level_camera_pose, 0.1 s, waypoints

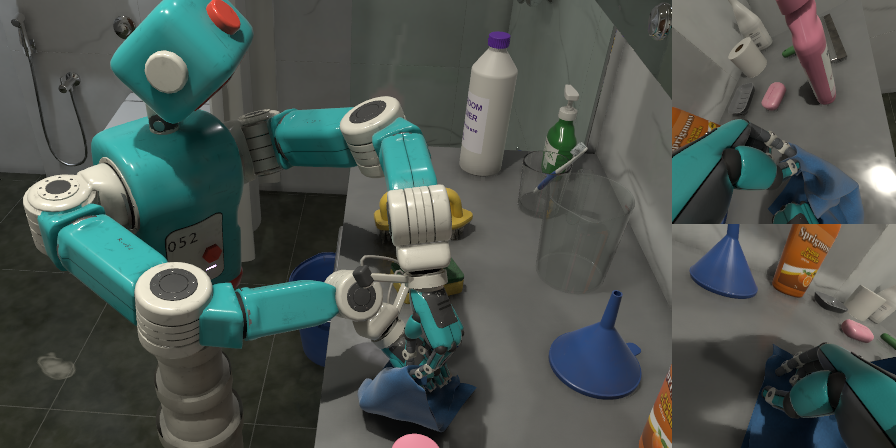R 130 643 578, 34 90 28, 67 -2 -74, 6, tips 10 20 82, 10 44 83, 4 28 49, -6 27 43, -14 26 39. L 84 530 485, -32 95 -3, -63 -19 75, 0, tips 8 -26 81, 11 -36 82, 4 -30 42, -6 -28 37, -14 -28 34. Camera 654, 0 58 82, 100 -1 0
R532661395534590528567498426006t500500500i500500500m500500500r500500500l500500500 L521632371468595497437481575000t500500500i500500500m500500500r500500500l500500500

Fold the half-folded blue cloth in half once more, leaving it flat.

R529661397534590528566498425010t498496499i500499500 Lt504487495i501510496l500501500
